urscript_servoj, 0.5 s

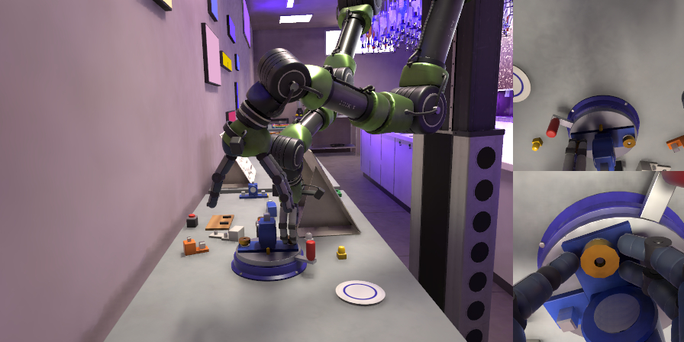R joints -44 35 35 -11 -109 -16, 449 108 77, 0 0 -100, 49 87 0, 30, tips 0 -24 146, 12 23 146, -12 23 147. L joints 16 16 93 28 -80 136, 600 320 233, 0 0 -100, 86 -50 0, 126, tips 0 75 145, 12 -74 147, -12 -74 147. Torso joints 842. Base. Camera 743 989 415, -23 -96 -18, -97 24 -4
servoj([-0.7717, 0.6164, 0.6188, -0.1947, -1.9038, -0.2802]) # right
rq_move(195) # right
set_thumb([0.000, -0.024, 0.146]) # right
set_index([0.012, 0.023, 0.146]) # right
set_middle([-0.012, 0.023, 0.147]) # right
servoj([0.2849, 0.2781, 1.6217, 0.4933, -1.3981, 2.3690]) # left
rq_move(0) # left
set_thumb([0.000, 0.075, 0.145]) # left
set_index([0.012, -0.074, 0.147]) # left
set_middle([-0.012, -0.074, 0.147]) # left
set_torso([0.842])
set_base([0.000, 0.000, 0.0000])

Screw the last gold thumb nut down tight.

servoj([-0.8081, 0.5631, 0.7123, -0.3665, -1.8733, -0.5572]) # right
rq_move(193) # right
